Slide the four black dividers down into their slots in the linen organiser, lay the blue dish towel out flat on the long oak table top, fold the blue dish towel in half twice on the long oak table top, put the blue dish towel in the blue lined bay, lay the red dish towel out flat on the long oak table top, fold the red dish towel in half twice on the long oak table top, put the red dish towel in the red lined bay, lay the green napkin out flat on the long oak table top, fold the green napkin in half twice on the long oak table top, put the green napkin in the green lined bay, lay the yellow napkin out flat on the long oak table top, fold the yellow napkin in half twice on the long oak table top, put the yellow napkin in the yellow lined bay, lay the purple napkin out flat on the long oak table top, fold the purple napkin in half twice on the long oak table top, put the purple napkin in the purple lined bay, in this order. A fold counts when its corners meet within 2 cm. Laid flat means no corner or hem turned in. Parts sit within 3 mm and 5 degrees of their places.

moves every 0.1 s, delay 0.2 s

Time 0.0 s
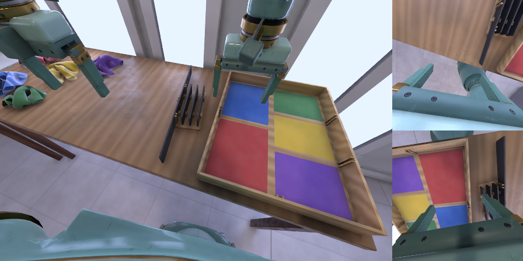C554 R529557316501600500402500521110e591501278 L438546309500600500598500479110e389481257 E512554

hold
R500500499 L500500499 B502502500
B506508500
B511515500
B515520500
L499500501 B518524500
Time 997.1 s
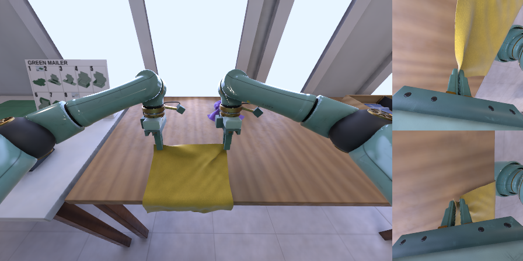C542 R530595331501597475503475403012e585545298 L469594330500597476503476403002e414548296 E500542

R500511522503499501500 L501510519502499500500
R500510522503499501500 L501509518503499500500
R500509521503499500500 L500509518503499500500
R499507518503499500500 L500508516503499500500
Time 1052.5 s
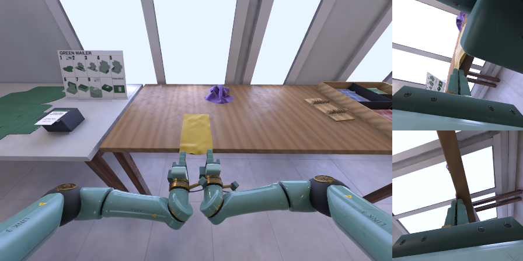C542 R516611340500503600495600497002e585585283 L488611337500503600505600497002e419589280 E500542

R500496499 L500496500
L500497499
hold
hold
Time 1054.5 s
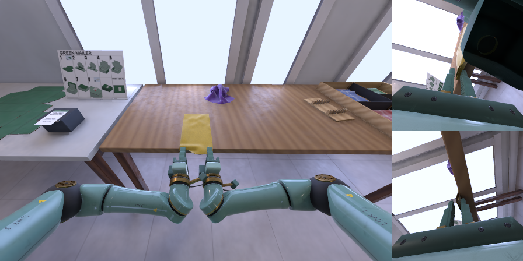C542 R516609341500503600495600497015e585585283 L488609340500503600505600497015e419588281 E500542

R500500500500500500485 L500500499500500500485
R500501500
R500501499 L500501500
R500502499 L500501500
L500501500
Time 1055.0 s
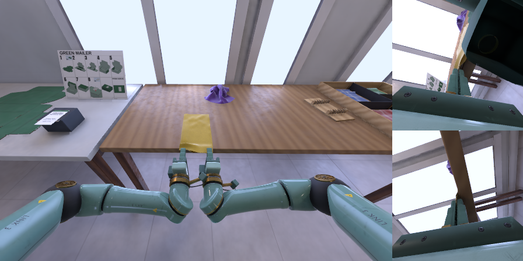C542 R516610341500503600495600497002e585585283 L488609340500503600505600497002e419588281 E500542

R500501499
L500500499
hold
hold
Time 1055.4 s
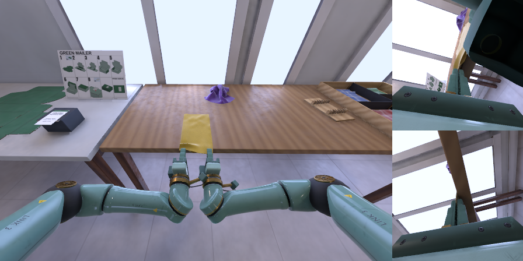C542 R516611341500503600495600497002e585585283 L488610341500503600505600497002e419588281 E500542

R500499500
Le501496503
Le504487511
Le507479518
Le510476520
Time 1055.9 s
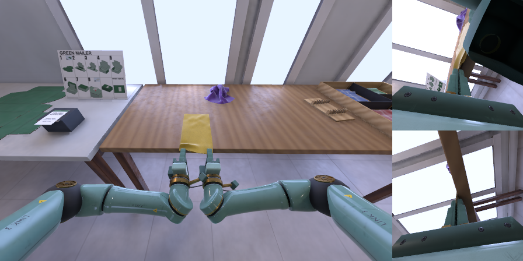C542 R516611341500503600495600497002e585585283 L488610340500503600505600497002e419588281 E500542

Le512475520
Le513475518
R500497499 L500497499499500500500e509481512
R500493499499500500500 L500493497498500500500
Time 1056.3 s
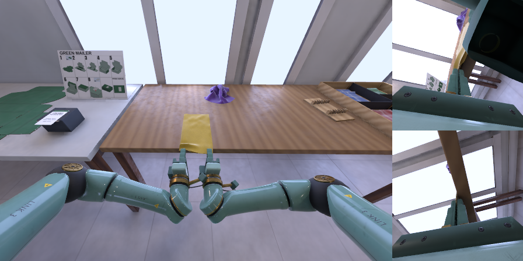C542 R516611341500503600495600497002e585585283 L488610340501503600505600497002e423578289 E500542

R500487499496500500500 L500488494496500500500
R500483499494500499500 L500482492494500500500
R501479497492500500500e507488506 L501477491492500500500
R501475497491499500500 L500474492491500500500e491485504
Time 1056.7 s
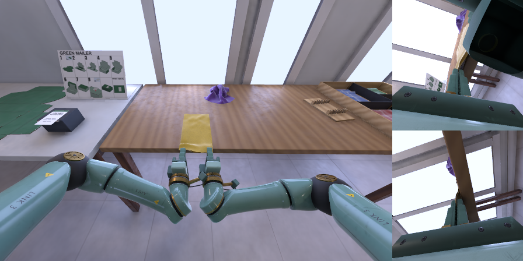C542 R516608341500506600494600494002e586584284 L488607339501506600505600494002e424572293 E500542

R500470495489499500500 L499470494489500500500e490481504
R500467494487500500500 L499467495487500500500e489479504
R500465493486500500500 L500464493487501500500e491479504
R501465492487499500500 L500463492487501500500e493480504
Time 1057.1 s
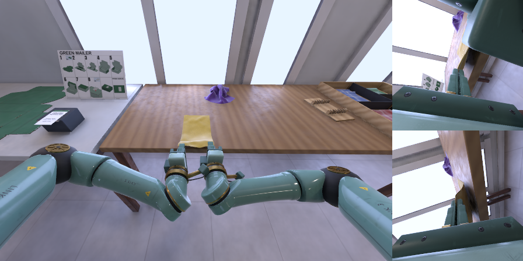C542 R516597339498520598495598480002e589578286 L488596336501521598505598479002e419565294 E500542

R501465492487499500500 L500463493487500500500e496480504
R501466492487500500500 L501464493486500500500e499472505
R500466491487500500500 L500464492487500500500e500465505
R500466491488500500500 L500464491488501500500
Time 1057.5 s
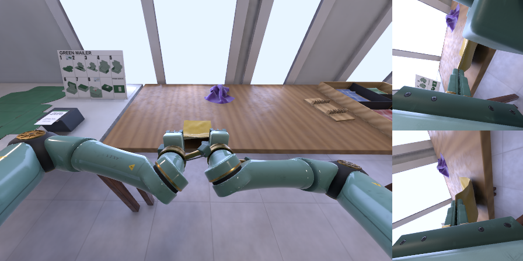C542 R516582336497540592495592460002e589575288 L488580333502540592505591460002e416556295 E500542

R499466490488500500500e484478516 L500464490488501500500
R499466489488500500500e497448521 L499465490488500500500
R499465489488500500500e507426519 L499464490488500500500
R501464488488500500500e510422511 L500463490488500500500
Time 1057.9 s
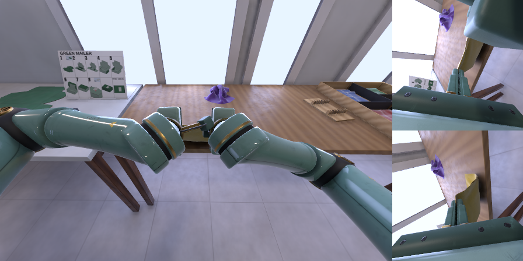C542 R516567332496556583496583444002e582570293 L488565329504556582504582443002e416541297 E500542

R501471489488500500500e508438503 L500471491489500500500
R500481492489500500500e505457498 L501481492490501500500
R499497497493500500500e504479497 L501496496493501500500
R500513500e505498498 L500512499
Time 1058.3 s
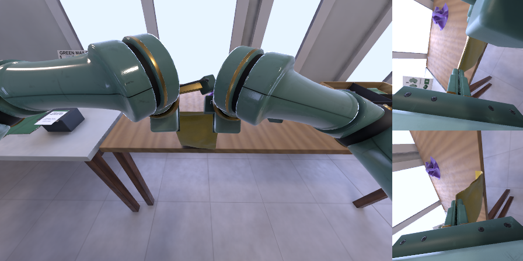C542 R516553327496569572496572431002e585540298 L488550325504570571504571430002e416525296 E500542

R500524504e504514500 L500525503
R500528505e502524501 L499529505
R500523503e501523500 L499524503
R499515501 L500516501
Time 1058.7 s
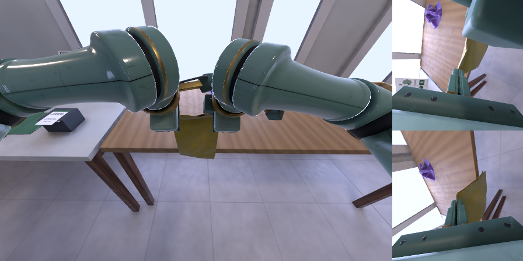C542 R516557327496574568496568426002e587537298 L488554325504574567503567426002e416528296 E500542

R499507499 L501507500
R500503499
L500501499
L500500499
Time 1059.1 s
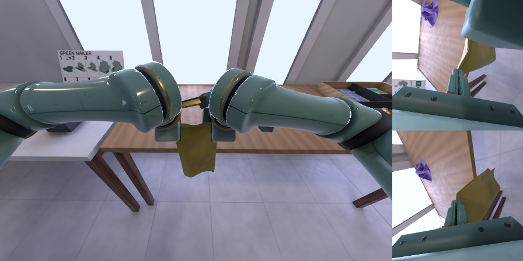C542 R516565328496574568496568426002e587544297 L488562326504574567503567426002e415535297 E500542

hold
hold
hold
hold
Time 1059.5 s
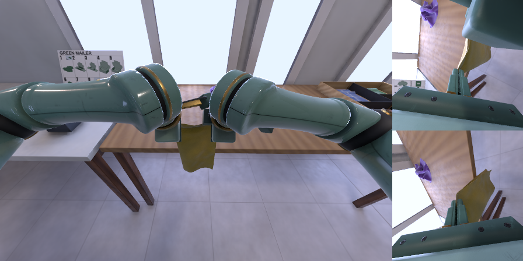C542 R516565328496574568496568426002e587544297 L488562326504574567503567426002e415535297 E500542

hold
R500500500 L500500500
R500502504 L500502504
R500504510 L500505509
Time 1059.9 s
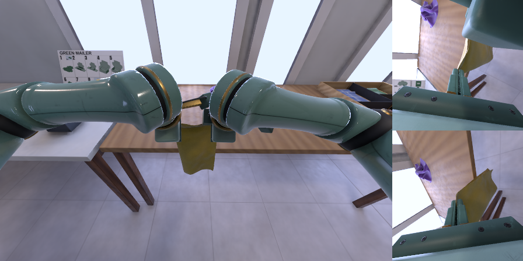C542 R516565328496574568496568426002e587544297 L488562326504574567503567426002e415535297 E500542

R500509519 L500509517501500500500
R500513526501500500500 L500513524
R500515529502500500500 L500516529502500500500
R500515530 L499516531e503529499
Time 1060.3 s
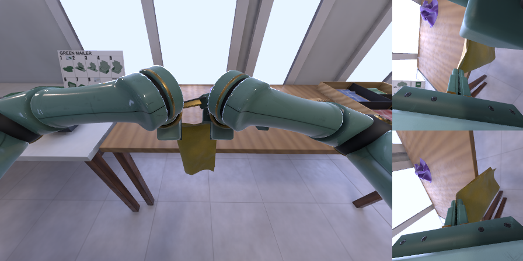C542 R516567333496574567496567426002e587549297 L488564330504574567503567426002e415539297 E500542

R500515531502500501500 L500516532502500500500
R499514532 L501516533502500500500
R499512531503500500500 L501513532503500500500
R500509531504500500500 L500509531503500499500
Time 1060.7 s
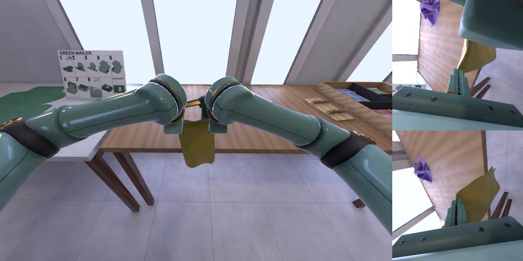C542 R516574346496573568496568427002e585559296 L488572344504573568503568427002e417550297 E500542

R500506532 L500505531503500499500
R500505533503500500500 L501504532504500500500
R501505533504500500500 L500504532504500500500
R501504532504499501500 L500503532504500500500
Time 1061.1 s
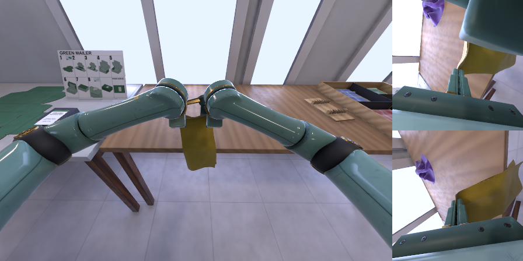C542 R516579361497571571496571429002e581562296 L488576358503571570504570429002e420555297 E500542

R500502530504500501500 L500502530504500500500
R500501528504500500500 L499501527504500499500
R500500525504500500500 L499501525504500499500
R500500523505500500500 L500500523504500500500
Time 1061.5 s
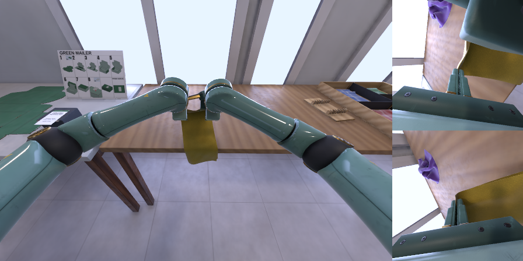C542 R516581375496567574496574433002e577562297 L488579372503567574504574433002e424556298 E500542

R500500521505500500500 L501499521504500500500
R501499520504500500500 L501499519504500500500
R500498514 L501499514
R500498508502500501500 L501499509502500500500
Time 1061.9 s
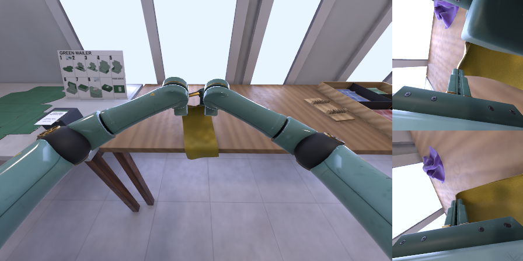C542 R516582385497563578496577437002e573561298 L488580383503564577504577436002e428556299 E500542

R500498504
R500499501
hold
L500499500
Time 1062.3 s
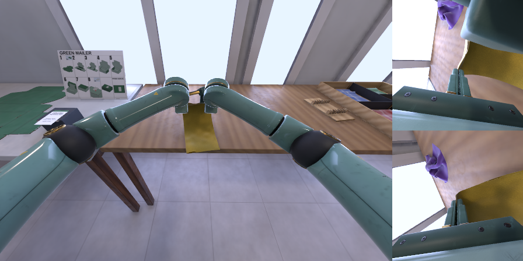C542 R516582390496561579495579439002e571560298 L488580387503562579504579438002e431556299 E500542

hold
hold
R500499500 L501499501
R501499501 L501499503
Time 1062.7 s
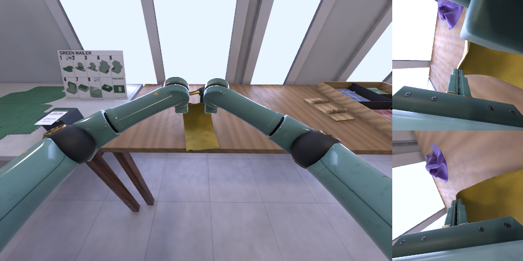C542 R516582390496561579495579439002e571560298 L488580387503562579504579438002e431556299 E500542

R501499502 L501500507
R501499502 L501500509
R502499502 L501500510
R502499502 L501500509
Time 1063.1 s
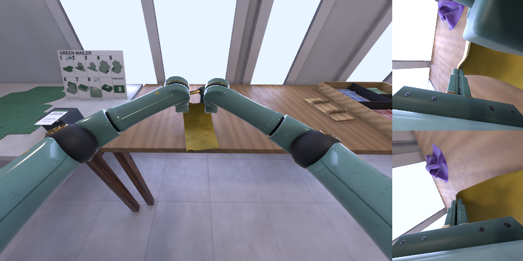C542 R516582391496561579495579439002e571559299 L489580389503562579504579438002e432556299 E500542

L501500506
R500499500 L501500504
R500499500
hold
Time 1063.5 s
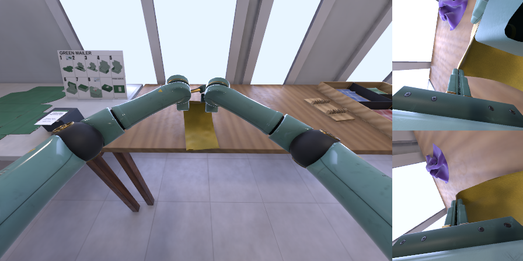C542 R517582392496561579495579439002e571559299 L489580393503562579504579438002e436555300 E500542

hold
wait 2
R500499500 L500499501
R500499501 L500499504
R500498503 L500498507
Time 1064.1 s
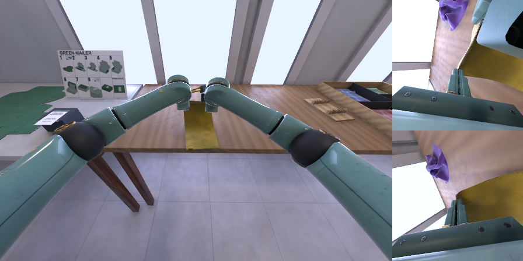C542 R517582392496561579495579439002e570559299 L490581394503562579504579438002e436555300 E500542

R501499504 L500498508
R501501500 L501500502500500500500
R502503495499500499500 L501503494499500500500
R502505488497500499500 L501506484497500500500
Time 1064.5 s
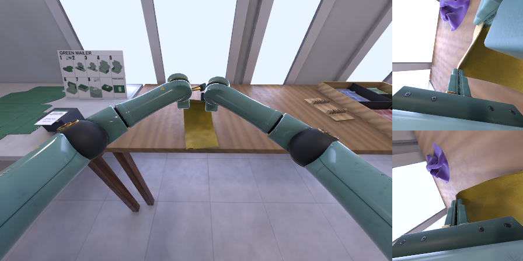C542 R517582393496561579495579439002e569559299 L490580397503562579504579438002e439553300 E500542

R502507483496500500500 L501508477496500500500
R503508481496500500500 L502509473496500500500e485506498
R504509481496500500500 L504510472496500500500
R503511480496500500500 L503511473496500500500
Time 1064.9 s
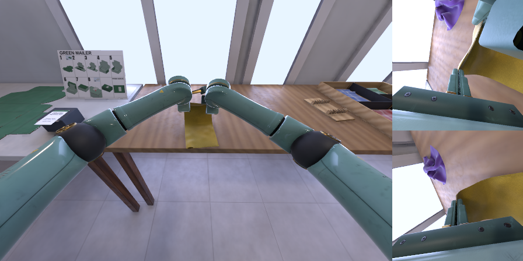C542 R518584389497564577496577436002e572561298 L490583391503564577504576436002e436556300 E500542

R503514480496500500500 L502512474496500500500
R503514480496499500500 L503513475496501500500
R503512481496499500500 L504512477496501500500
R501508485497500500500 L503509483497500500500
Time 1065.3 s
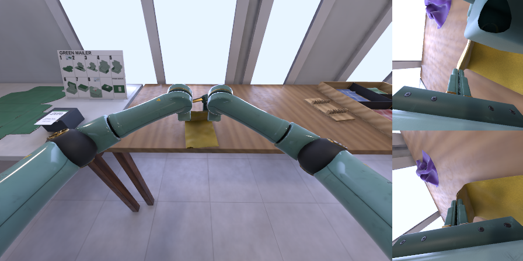C542 R519589381496568573496573432002e577565296 L491588379503568573504573432002e430559298 E500542

R501505491 L501506489498500500500
R500503496499500500500 L500503494
R500501498499500500500 L500500497499500500500
R500499499
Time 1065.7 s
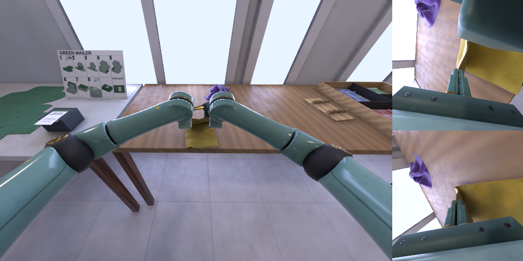C542 R520593375496571571496570429002e580567294 L493592372504571570503570429002e428562297 E500542

L501499500
hold
hold
R500500497 L500500496
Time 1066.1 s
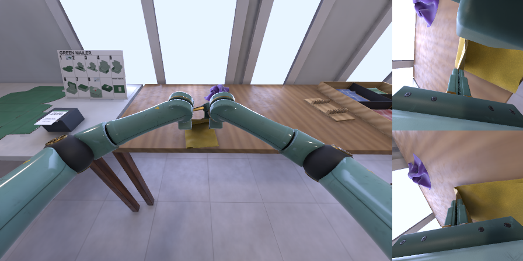C542 R520594374496571570496570429002e580567294 L493592371504572569504569428002e428562297 E500542

R500502494501499500500 L501501493501499500500
R501504490502498500500e510502496 L501504488502498500500
R502505487502498500500 L502507484502497500500
R503506484502498500500 L503508481502497500500
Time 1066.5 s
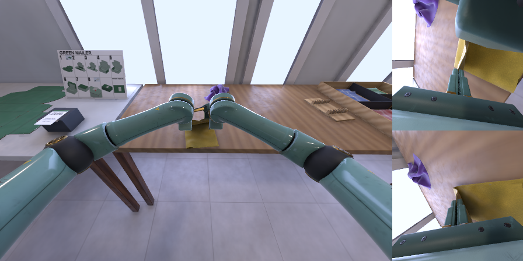C542 R520594373496571570497570429002e581568294 L493592370504571570504570429002e428563297 E500542

R503506483502497500500 L504508480503497501500
R503506484503497500500 L504508480503497501500
R503507485503498500500 L504507481503497500500
R502506487506498500500 L502507483505497500500
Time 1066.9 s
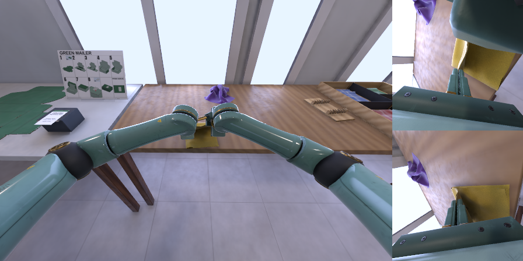C542 R521597367493568573499573431002e587571291 L494596363500569573507573432002e427567295 E500542

R501506488508499501500 L501506486508498501500
R501506489510499501500 L501505487510498501500
R501506489510499501500 L501505488510498501500e499509495
R501506490510499501500 L501505489510498501500
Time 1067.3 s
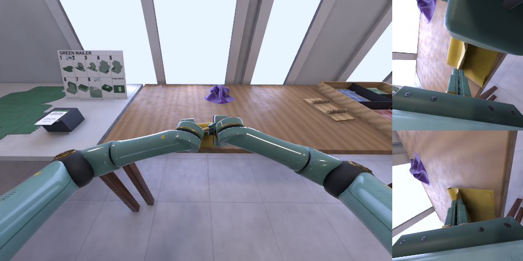C542 R522600361491562578500578438002e592575287 L495599355497562578509578438002e427572293 E500542

R500505491511500501500 L501505490511499501500
R500505492511500501500 L501505492511499501500
R501504494511500501500 L500504495511499501500
R501504495511500501500 L501504495511499501500
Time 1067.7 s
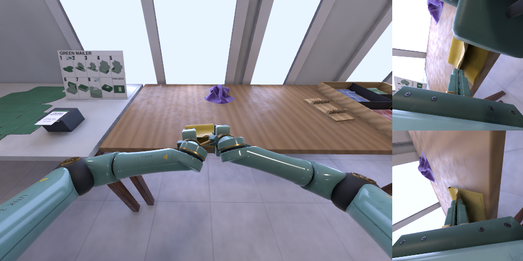C542 R522603357489549586500587451002e595581282 L496602351494549587509587451002e427577291 E500542

R500503495510501501500 L501505495510499501500
R500502496508501500500 L500504496507500501500
R500502497505500500500 L499503497505500500500
L499501499503500500500
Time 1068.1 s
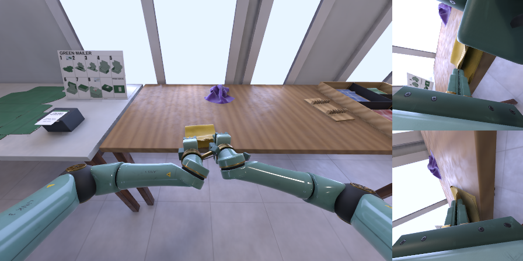C542 R523605355489535593498594465002e596585277 L496604348492535593508593465002e428581289 E500542

R500500499501500500500
hold
L500500499
R500500500
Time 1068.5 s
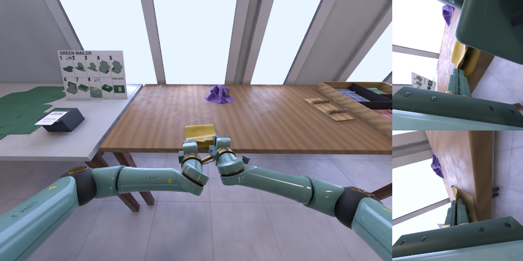C542 R523605354489530595498595469002e596586276 L496605348493530595508595470002e428582288 E500542

R500500499 L500500499499500500500
R500501498499500500500 L500501499
R500502498498500500500 L499502498498500500500
R500503498497500500500 L499503497497500500500
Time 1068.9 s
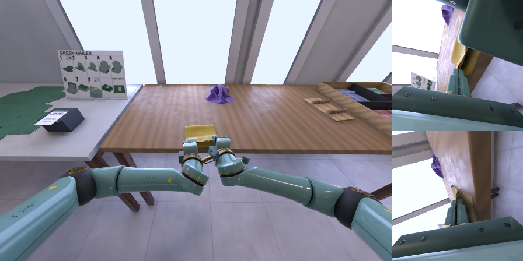C542 R523606354489530595498595469002e596587276 L496605348493531595508595469002e428582288 E500542

R499504497497500500500 L500504496497500500500
R499504496497500500500 L500504497497500500500
R500503497497500500500 L500503498498500499500
R500501498 L500502499499500499500
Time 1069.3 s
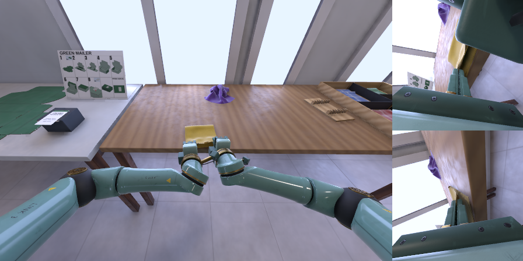C542 R523608353489535593498594465002e596587276 L496607347493535593508593465002e428583287 E500542

R500500499 Le500497502
L500499499
hold
hold
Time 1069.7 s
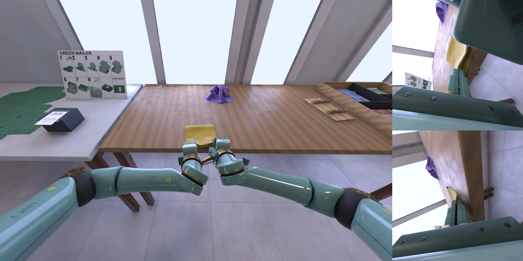C542 R523608352489536592498593463002e596587276 L496608346493537593509593464002e428583288 E500542

hold
L500499499
R500497499 L500498500
R500496499 L500497500
R501496500 L500496500
R501497500e501496503
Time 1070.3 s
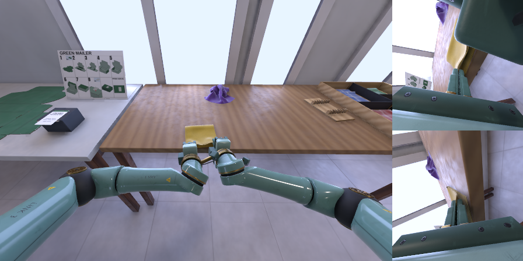C542 R522608352489537592498593463002e596587276 L496607346493537593509593464002e428582288 E500542

R500497500 L500497499
hold
hold
hold
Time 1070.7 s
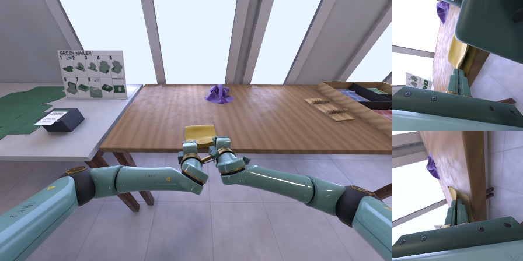C542 R523607352489536592498593463002e597586277 L496606346493537593509593464002e427582288 E500542

R500499498 L500499498
R500499497 L500499496
R500499494 L500498494
R500499491 L500498492
R501498490 L501498491
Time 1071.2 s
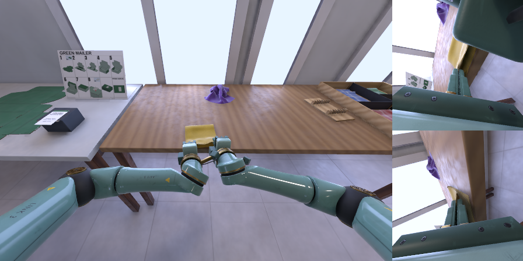C542 R523606352489536592498593463002e597586277 L496606345493537593509593464002e427583288 E500542

R502498491 L501498490
R501498491 L501498490
R501497491 L501497491
R501496490498500499500 L501496491499500500500
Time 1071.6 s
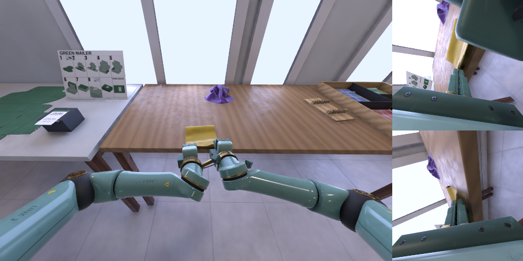C542 R523606348489537592498593463002e598587275 L496605341493537593509593463002e427585286 E500542

R501496489497500499500 L501495490497500500500
R501493488495500499500 L501493488494500500500e502502499
R501491488493499499500 L501492487493500500500
R501489488492499499500 L501490488492500499500
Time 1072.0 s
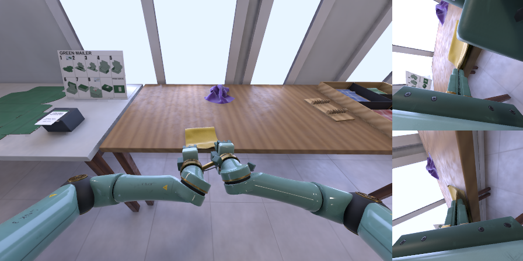C542 R524605343489540591499592460002e599588274 L496604337493540591509591460002e428587285 E500542

R501489489492500499500 L501490489492500499500
R500492492494500500500 L501492491494500500500
R500495496496500500500 L501495494497500500500
R500497498 L501497497
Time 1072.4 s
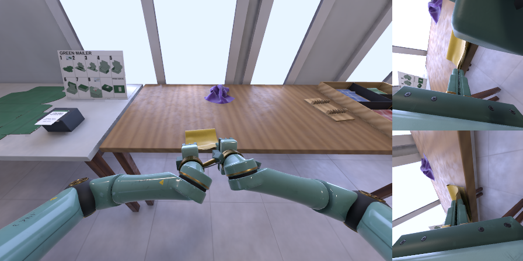C542 R524600338489550586501586450002e599587274 L497600332494551586509586450002e429589283 E500542

hold
L500499500499500500500
hold
hold
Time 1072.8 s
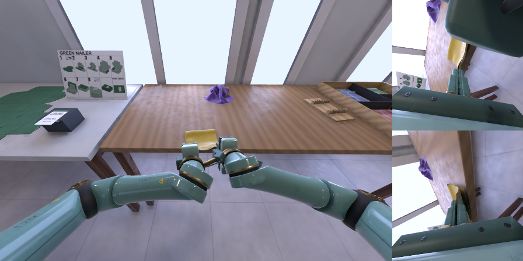C542 R524599338489552585501585448002e599586275 L497599331494552585509585448002e430590283 E500542

R499498502499500500500 L499499502
R499496506498500500500e498494507 L499497507499500500500
R499494513497500500500e497490510 L498494513497500499500
R499492519496500500500 L497492517496501499500
